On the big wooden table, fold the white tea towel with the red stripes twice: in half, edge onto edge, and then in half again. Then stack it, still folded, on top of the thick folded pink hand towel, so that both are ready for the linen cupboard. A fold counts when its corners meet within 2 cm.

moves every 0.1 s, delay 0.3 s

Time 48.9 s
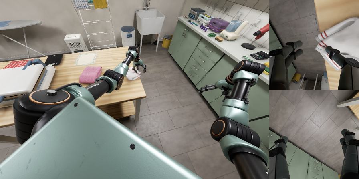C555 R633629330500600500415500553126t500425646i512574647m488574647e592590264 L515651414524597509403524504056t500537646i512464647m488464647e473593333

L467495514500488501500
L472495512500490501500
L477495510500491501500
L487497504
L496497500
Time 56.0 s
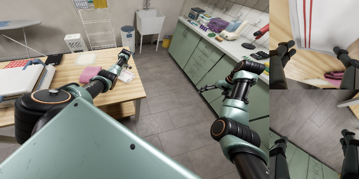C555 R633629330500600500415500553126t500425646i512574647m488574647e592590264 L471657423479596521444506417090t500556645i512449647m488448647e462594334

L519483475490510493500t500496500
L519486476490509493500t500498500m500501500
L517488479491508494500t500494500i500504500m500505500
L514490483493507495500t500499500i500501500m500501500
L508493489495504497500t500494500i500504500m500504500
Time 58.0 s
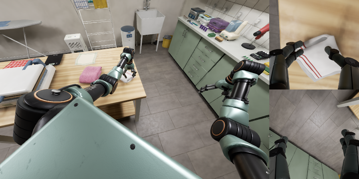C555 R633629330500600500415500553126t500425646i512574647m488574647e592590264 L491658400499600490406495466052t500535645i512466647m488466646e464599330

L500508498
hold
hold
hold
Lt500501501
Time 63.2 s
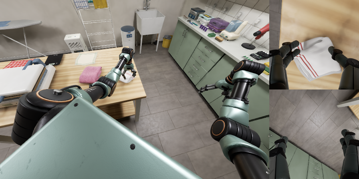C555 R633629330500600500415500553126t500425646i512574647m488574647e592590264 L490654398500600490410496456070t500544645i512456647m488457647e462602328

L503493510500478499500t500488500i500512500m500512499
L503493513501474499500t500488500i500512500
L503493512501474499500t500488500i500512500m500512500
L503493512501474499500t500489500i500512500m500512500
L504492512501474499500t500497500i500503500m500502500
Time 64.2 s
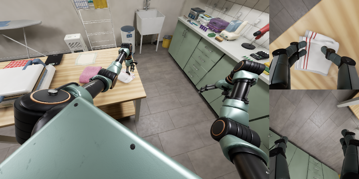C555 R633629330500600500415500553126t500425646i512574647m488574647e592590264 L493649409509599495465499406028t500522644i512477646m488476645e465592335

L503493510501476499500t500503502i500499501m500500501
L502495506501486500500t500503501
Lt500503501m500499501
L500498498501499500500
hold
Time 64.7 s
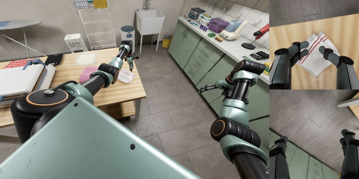C555 R633629330500600500415500553126t500425646i512574647m488574647e592590264 L495647416511599500507500400027t500522645i512478647m488478646e467586338

hold
hold
hold
L502505493500509500500t500509500i500492500m500491500
L504512488501517500500t500512500i500488500m500488500
L505515486502519500500t500511500m500489500
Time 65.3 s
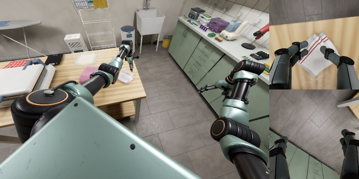C555 R633629330500600500415500553126t500425646i512574647m488574647e592590264 L495647416511599501508500400028t500523645i512478647m488478647e467586338

L505516486502520500500
L504517487502519500500
L504518489501515500500
L503519492500509500500
L501518495
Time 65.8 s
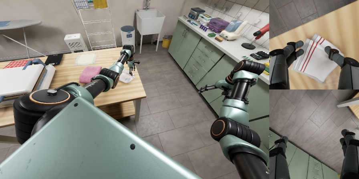C555 R633629330500600500415500553126t500425646i512574647m488574647e592590264 L498655410511599500474503404052t500535645i512466647m488466647e467593334

L500514497
L499510498
L499505498
hold
L499501497500500500500
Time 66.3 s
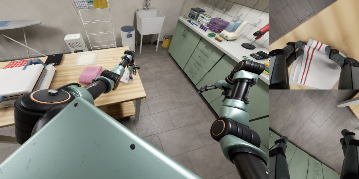C555 R633629330500600500415500553126t500425646i512574647m488574647e592590264 L498665409511599499466503406052t500535645i512466647m488466646e468593334

hold
Lm500499501
L500501497500501500500t500496500i500504499m500503500
L501501495500506500500t500491499i500507499m500506500
L502502494499512500500t500482496i500514497m500513498
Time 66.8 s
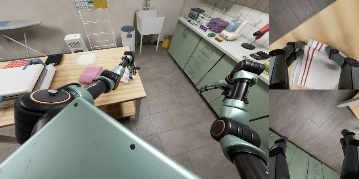C555 R633629330500600500415500553126t500425646i512574647m488574647e592590264 L499665409511599500466504406052t500535645i512466647m488466646e468594334

L502501494499514500500t500477493i500518496m500518496
L502501493500514500500t500485495i500513497m500514497
L501500494500511500500t500495500i500506500m500507500
L501499495500508500500t500502503
L501499496500505500500t500504503i500499502m500499502
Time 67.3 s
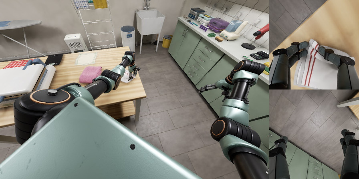C555 R633629330500600500415500553126t500425646i512574647m488574647e592590264 L499665408511599498450504413019t500516641i512481644m488480644e469593334

L500500497t500503503m500499502
Lt500503502i500499501
Li500499501m500498502
hold
hold
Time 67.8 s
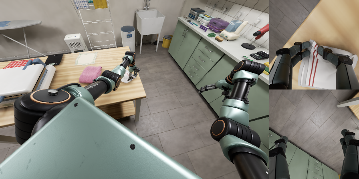C555 R633629330500600500415500553126t500425646i512574647m488574647e592590264 L500665407510599497441504419017t500517644i512483645m488484644e469594333

L499498497t500501501
L499496497t500504501i500497501m500495502
L499494498t500510501i500491501m500489502
L500491498t500515501i500485501m500484501
L500487498t500514500i500485500m500485500
L498484499
L494482500500503501500
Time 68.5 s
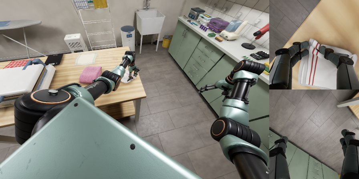C555 R633629330500600500415500553126t500425646i512574647m488574647e592590264 L500663406510599497441504419035t500527646i512475647m488475647e469595333

L491481502500506503500
L490481503500506504500
L490483502500505504500
L494490500500503503500
hold
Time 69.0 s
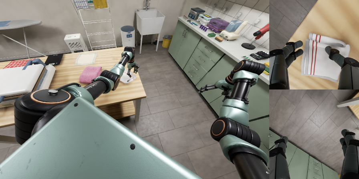C555 R633629330500600500415500553126t500425646i512574647m488574647e592590264 L497654408507600497436502423054t500536645i512465647m488465646e468593334

hold
hold
L500500498501487500500t500496500i500504500m500504500
L501503497502473500500t500488500i500512500m500512500
L501504496503468500500t500488500i500512500
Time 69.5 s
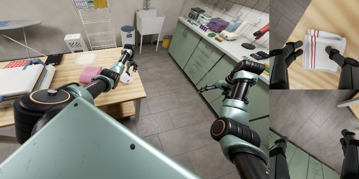C555 R633629330500600500415500553126t500425646i512574647m488574647e592590264 L495652408504600496434500425054t500536645i512465647m488465646e468592334

L502504496503467500500t500497500i500502500m500502500
L502504496502467500500t500490497i500508498m500508498
L503503497502468500500t500497500i500502500m500502500
L503504497502468501500t500489497i500509498m500508498
L503504497502469501500t500502501i500501501m500501501
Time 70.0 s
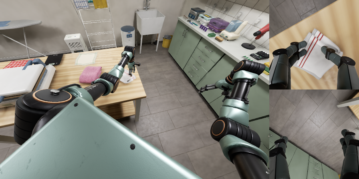C555 R633629330500600500415500553126t500425646i512574647m488574647e592590264 L496654408504600503485504401034t500526645i512474646m488474646e466598331

L502503497502468502500t500497500i500503500m500503500
L502503497502467502500t500505502i500498501m500498501
L502504497502468502500
L502505497501470502500
L501509498501476502500
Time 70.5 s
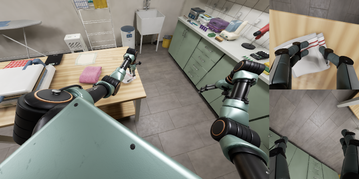C555 R633629330500600500415500553126t500425646i512574647m488574647e592590264 L498657407498600507545508411023t500520645i512480646m488479646e469600328

L501513498501485501500
L501514498501493500500
L500512498
L500506498500500500500
hold
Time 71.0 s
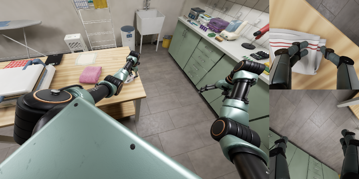C555 R633629330500600500415500553126t500425646i512574647m488574647e592590264 L498663407493599507574510433028t500523646i512478646m488478646e472599328

L499502498
hold
Li500509500m500509500
Li500508501m500508501
Li500508501m500509501
Li500508500m500506500
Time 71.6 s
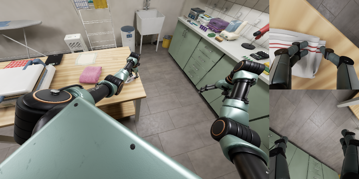C555 R633629330500600500415500553126t500425646i512574647m488574647e592590265 L499664407493599507574510433026t500522645i512479647m488479646e472599329

hold
hold
hold
hold
Li500502499
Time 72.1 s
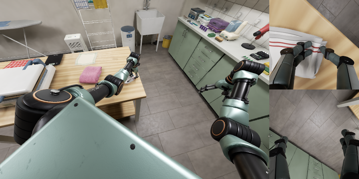C555 R633629330500600500415500553126t500425646i512574647m488574647e592590265 L499664407493599507574510433017t500523645i512489647m488488647e472599329

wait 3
L498498499495500495500
L498495499491500491500
L500495498493500493500
L503496495
L504497493
L505498493
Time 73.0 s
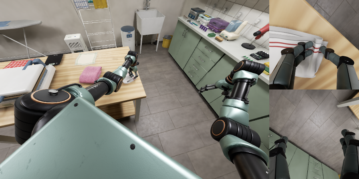C555 R633629330500600500415500553126t500425646i512574647m488574647e592590264 L499663406501600499574498433017t500523646i512490647m488489647e471594332

L505498494
L504498494
L502499496
hold
hold
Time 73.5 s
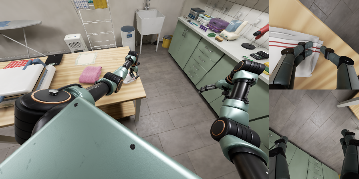C555 R633629330500600500415500553126t500425646i512574647m488574647e592590264 L502663404502600498574498433017t500523646i512490647m488488647e472597331

L501498496
L503498495
L503496495
L502492496
hold
hold
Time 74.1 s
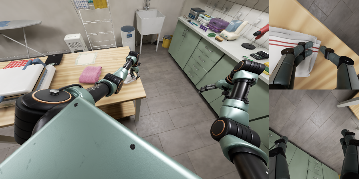C555 R633629330500600500415500553126t500425646i512574647m488574647e592590264 L503663403502600498574498433017t500523646i512490647m488488647e472598330

hold
hold
L498489499500512500500t500498500i500490500m500491500
L497481500500524500500t500507500i500481500m500483500
L495483501501529499500t500513500i500476500m500479500
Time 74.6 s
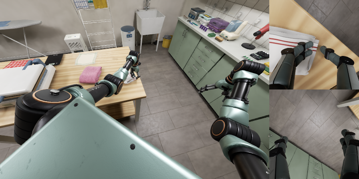C555 R633629330500600500415500553126t500425646i512574647m488574647e592590264 L503661403502600498574498433017t500523646i512490647m488489647e472598329

L494488501501532499500m500483500
L493493501501532499500
L493495502501531499500
L492495502501532499500
L493495502501532499500
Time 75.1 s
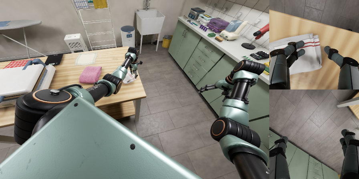C555 R633629330500600500415500553126t500425646i512574647m488574647e592590264 L501655404502600499535498406050t500534646i512467647m488468647e470598330

L493496502500532499500
L492496502500532499500
L492495502500532499500
L493495502500533499500
L493495502500532498500
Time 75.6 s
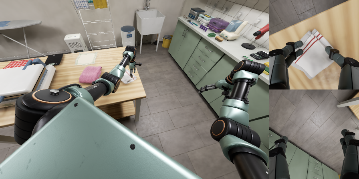C555 R633629330500600500415500553126t500425646i512574647m488574647e592590264 L497653406503600498475499403054t500536646i512465647m488465647e468597331

L493496501500529498500
L495497500500518499500
L498498499500506500500
L500498498
hold
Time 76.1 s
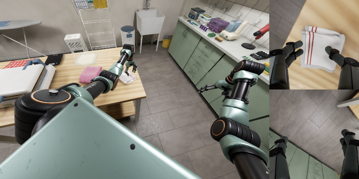C555 R633629330500600500415500553126t500425646i512574647m488574647e592590264 L493651407504600496426500433054t500536646i512465647m488465647e466594334

L498499498
L486503497501500501500
L473507497502501502500
L466511496503501502500
L467513496503500502500
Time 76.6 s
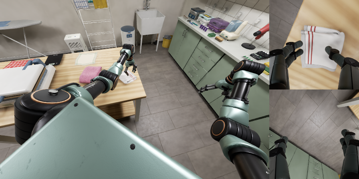C555 R633629330500600500415500553126t500425646i512574647m488574647e592590264 L492651407504600496425500434054t500536646i512465647m488465647e465594334

L476517497
L487520498
L495519498
L499514499
L500506499
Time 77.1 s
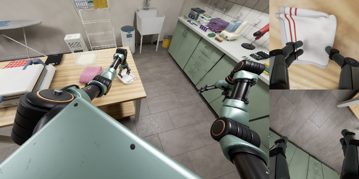C555 R633628330500600500415500553126t500425646i512574647m488574647e592590264 L478659407501600499425500434054t500536646i512465647m488465647e456600330

hold
L499501498
Lm500499500
Lt500498500i500501500m500501500
L500501498t500495500i500505500m500505500
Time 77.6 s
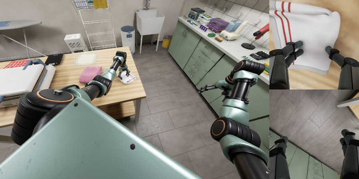C555 R633629330500600500415500553126t500425646i512574647m488574647e592590265 L477664407501600500425500434054t500536646i512465646m488466647e455601330

L501502499
L502502500t500495500i500505500m500505500
L502502500t500495500i500505500m500505500
L502502500t500495500i500505500m500505500
L502502500t500495500i500505500m500505500
L502502500t500494500i500505500m500505500
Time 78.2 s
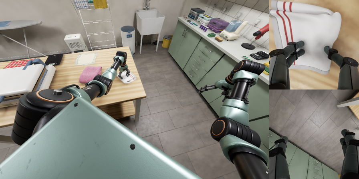C555 R633629330500600500415500553126t500425646i512574647m488574647e592590265 L477664408501600500425500434045t500532646i512470646m488470646e456600331

L502502500t500494500i500505500m500505500
Lt500494500i500505500m500505500
L502502500t500494500
L502502500t500494500i500505500m500504500
L502502500t500495500i500504500m500504500
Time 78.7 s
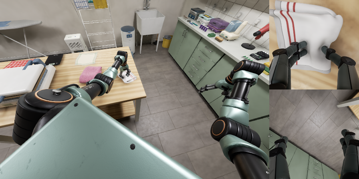C555 R633629330500600500415500553126t500425646i512574647m488574647e592590265 L479664409500600500424500434032t500525646i512476646m488477646e458598332

L502502500t500495500i500504501m500504501
L502502500t500495500i500504501m500504501
L502502500t500494500i500505500m500504500
L502503500t500499500i500506500m500505500
L502503500i500506500m500506500
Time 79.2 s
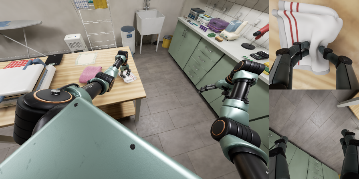C555 R633629330500600500415500553126t500425646i512574647m488574647e592590265 L480664410500600500425500434020t500519646i512482647m488482647e460597333

L503503500i500506500
L502503500i500506500m500506500
L502503499i500506500m500506500
L501503499t500497499i500506499m500506500
Li500507499m500506499
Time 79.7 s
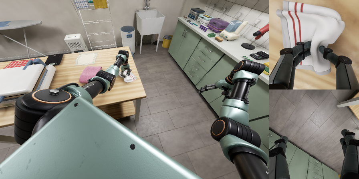C555 R633629330500600500415500553126t500425646i512574647m488574647e592590265 L481664411500600500425500434016t500521646i512488647m488488647e462595335

Lt500497499i500507499m500506499
Lm500506499
Lt500498499i500506500m500505500
Lt500496499i500503499m500502499
L499502497t500487496i500508496m500507496
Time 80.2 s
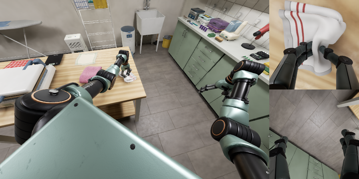C555 R633629330500600500415500553126t500425646i512574647m488574647e592590265 L481664411500600500425500434010t500522646i512495647m488495647e462594335

L499501497t500478492i500514492m500513493
L499499497t500475489i500516491m500515492
L500497498t500478490
L500495498
L500492498
L499490497
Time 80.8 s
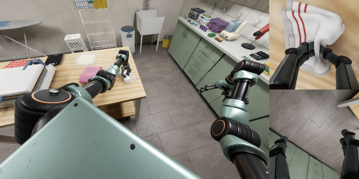C555 R633629330500600500415500553126t500425646i512574647m488574647e592590264 L481664411500600499425500434003t500518645i512498646m488499645e462595334

L499487498
L500490498
hold
hold
hold
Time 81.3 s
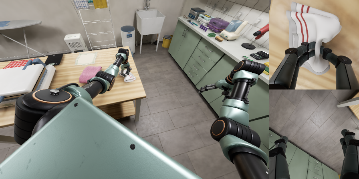C555 R633629330500600500415500553126t500425646i512574647m488574647e592590264 L481660411500600499425500434003t500518645i512498645m488499645e460595333

L503490502501502501500
L505479504501505501500
L503469506500507501500
L497465506500508502500
L488462504500509502500
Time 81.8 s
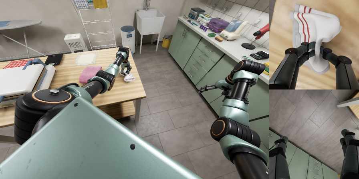C555 R633629330500600500415500553126t500425646i512574647m488574647e592590264 L482657411500600500423500436003t500518645i512498645m488499645e461595334

L479459503500510502500
L471461502501510502500
L466467500501511502500
L460474499500511502500
L456481498500511502500
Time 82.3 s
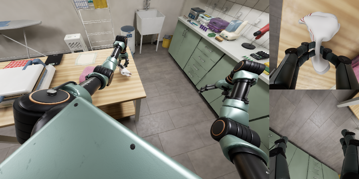C555 R633629330500600500415500553126t500425646i512574647m488574647e592590264 L474635415496600501413497452003t500518645i512498645m488499645e457589338

L455491497501510502500
L453497497501510503500
L452499497501511502500
L453499497501511502500
L453500497501510502500
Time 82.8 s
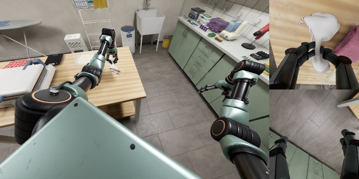C555 R633629330500600500415500553126t500425646i512574647m488574647e592590264 L453627415493600504405494469003t500518645i512498645m488499645e444589337

L453500497502510502500
L457499497502510502500
L461499497501509502500
L467499497501507501500
L474499497501506501500
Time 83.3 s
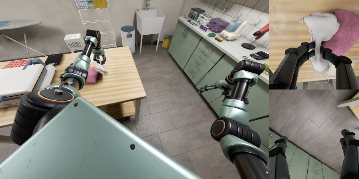C555 R633629330500600500415500553126t500425646i512574647m488574647e592590264 L427628415490599508401491488003t500518645i512498645m488499645e426587333

L485498497
hold
hold
hold
hold
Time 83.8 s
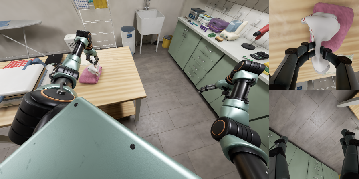C555 R633629330500600500415500553126t500425646i512574647m488574647e593590264 L413628414490599510401490498003t500518645i512498645m488499645e416583330

hold
L494508498501501499500
L487517498502501499500
L482519497502500499500
L480516498502500498500
